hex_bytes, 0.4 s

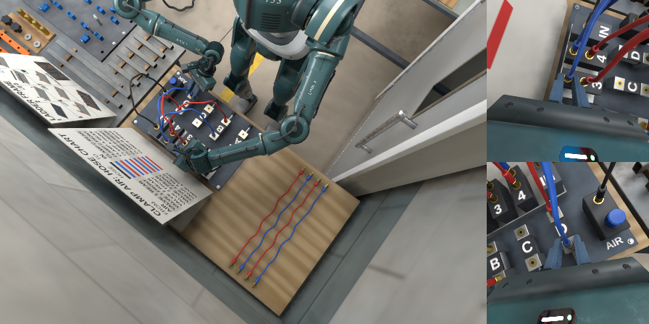R -204 1144 496, -49 79 -37, -60 0 80, 23. L -237 1128 266, -50 79 36, 59 1 81, 16. Base. Camera 1208, 0 98 19, 100 0 0

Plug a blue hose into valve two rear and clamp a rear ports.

800800800800800800BC48047FC803800800800C0E800800800
